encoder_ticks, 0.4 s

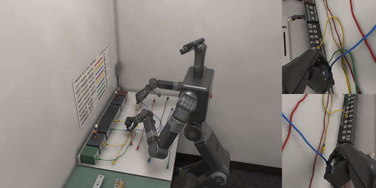R joints 15 38 -20 103 39 -62 -53, 486 -281 54, 41 -37 -83, 43 88 -18, 1, tips 17 36 107, 19 57 109, 6 45 63, -10 43 56, -22 42 51. L joints 22 24 -54 112 -7 -75 -5, 440 104 54, 44 50 -75, -65 75 12, 1, tips 18 -35 107, 18 -57 108, 7 -45 62, -10 -43 56, -22 -42 50. Torso joints 366. Base. Camera -180 1482 1296, 29 -80 -53, -94 -34 -1
2214,2476,1816,3225,2488,1338,1449,1,17,36,107,19,57,109,6,45,63,-10,43,56,-22,42,51,2297,2325,1434,3324,1968,1192,1986,1,18,-35,107,18,-57,108,7,-45,62,-10,-43,56,-22,-42,50,366,0,0,2048

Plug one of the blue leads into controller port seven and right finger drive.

2295,2503,1773,3090,2721,1421,1140,0,21,56,93,23,37,94,6,44,63,-11,43,55,-21,42,50,2420,2264,1391,3182,2144,1309,1822,1,21,-56,92,23,-37,94,7,-45,62,-11,-43,55,-21,-42,51,366,0,0,2048
